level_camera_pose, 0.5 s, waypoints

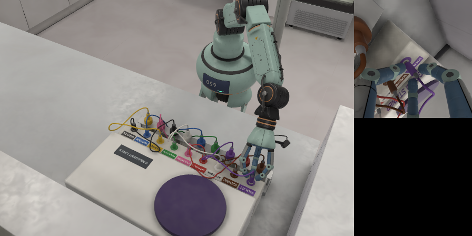R 245 877 643, -23 75 -62, -22 -66 -72, 26, tips 0 -23 147, 17 10 147, -17 10 147. Base. Camera 1027, 1 70 71, 100 -1 0
R561719411477575438478434428026t500500500i500500500m500500500 B500500500

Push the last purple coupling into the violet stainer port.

R561719411480576439476435427015t500502500i492496499m508496499
